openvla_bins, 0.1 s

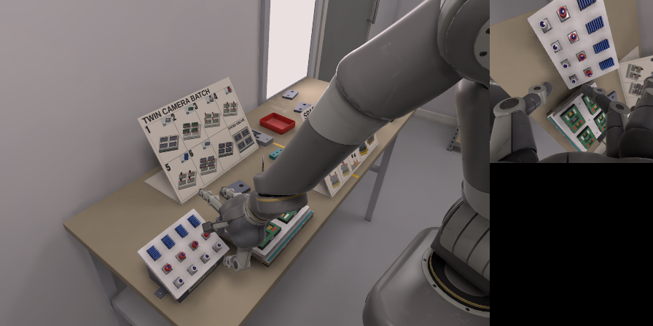R -47 185 794, -39 50 77, -28 -86 42, 52, tips 0 -47 176, 30 125 157, 0 28 178, -30 124 157. Base. Camera 739, 0 -81 -59

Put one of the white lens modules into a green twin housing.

126 131 135 128 129 131 64 128 131 128 128 128 128 128 125 128 128 128 128 128 128 128
